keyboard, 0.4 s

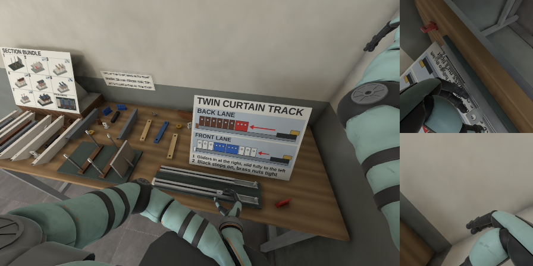R 477 183 440, 0 100 0, 20 0 98, 81, tips 13 -10 103, 18 89 104, 3 89 105. L 72 577 208, -49 41 77, -87 -13 -48, 40, tips 13 -18 105, 18 -80 105, 3 -61 105. Base. Head 12 46. Camera 623, -1 75 66, 100 1 0

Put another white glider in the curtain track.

R> r1 s1 L> a1 r33 s3 x9 index -1 23 1
